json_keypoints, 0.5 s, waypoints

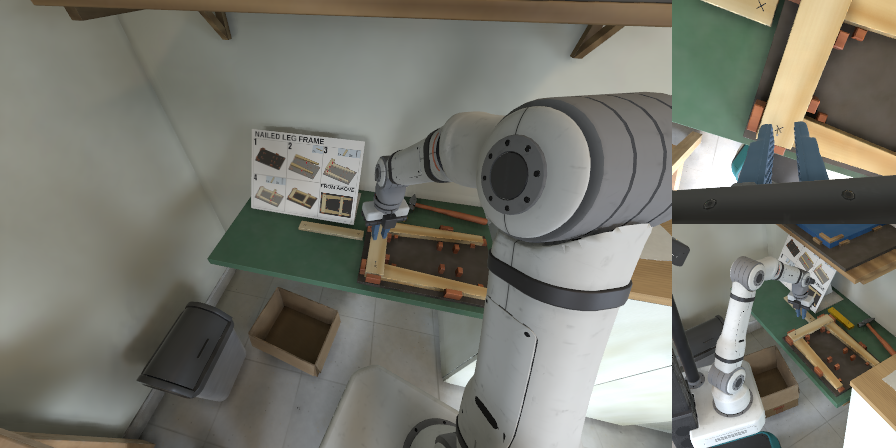R 459 303 967, 3 3 -100, 66 -76 0, 18. Base. Head 29 47. Camera -7 189 1508, 60 33 -73, 49 -87 0
{"arm": {"points": [455.2, 299.8, 1086.8, 446.1, 317.7, 967.0, 470.9, 289.1, 966.8]}, "base": [0.0, 0.0, 0.000], "head": [0.507, 0.821]}

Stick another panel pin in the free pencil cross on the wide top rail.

{"arm": {"points": [592.2, 333.8, 1057.8, 577.9, 353.6, 939.0, 611.3, 344.1, 938.5]}, "head": [0.509, 0.821]}
